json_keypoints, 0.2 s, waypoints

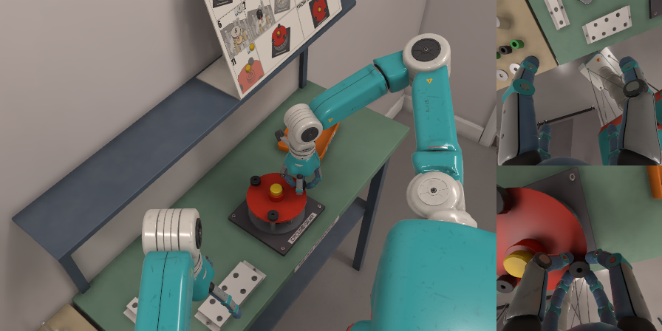R 325 -439 98, -1 0 -100, -100 -8 1, 25, tips 0 -20 123, 20 0 123, 0 19 124, -18 0 124. L 419 17 322, 0 0 -100, 0 -100 0, 126, tips 0 73 123, 73 0 123, 0 -73 123, -73 0 123. Camera 197 328 1100, 21 -61 -77, -96 -27 -5
{"right": {"points": [326.4, -438.9, 218.2, 347.8, -436.7, 98.0, 302.9, -440.6, 98.4], "thumb": [0.0, -19.8, 123.4], "index": [20.4, 0.0, 123.5], "middle": [0.0, 18.7, 123.7], "ring": [-18.4, 0.0, 124.0]}, "left": {"points": [418.8, 17.1, 442.5, 418.6, -56.0, 322.5, 418.6, 90.1, 322.5], "thumb": [0.0, 72.7, 123.1], "index": [72.8, 0.0, 123.1], "middle": [0.0, -72.8, 123.1], "ring": [-72.8, 0.0, 123.1]}}

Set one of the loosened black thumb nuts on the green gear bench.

{"right": {"points": [326.6, -439.5, 217.9, 338.1, -433.4, 97.8, 312.8, -445.7, 98.0], "thumb": [0.0, -10.8, 119.4], "index": [5.5, 0.0, 116.4], "middle": [0.0, 4.7, 116.7], "ring": [-3.4, 0.0, 117.0]}, "left": {"points": [418.9, 17.1, 442.4, 418.7, -56.0, 322.5, 418.7, 90.1, 322.4]}}
